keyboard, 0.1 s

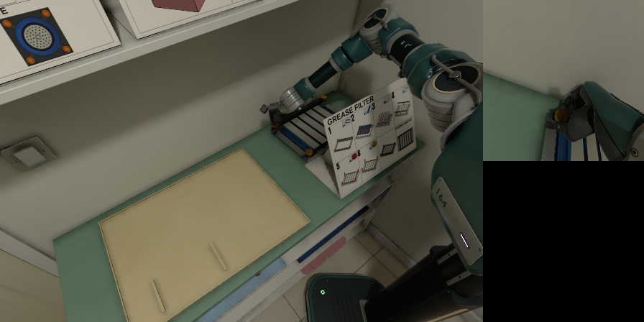R 93 746 841, -1 100 0, -32 0 95, 10, tips 13 28 124, 17 62 125, 7 45 63, -10 43 56, -22 41 51. Base. Camera 1649, -5 76 65, 100 7 0

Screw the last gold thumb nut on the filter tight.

> e1 x10
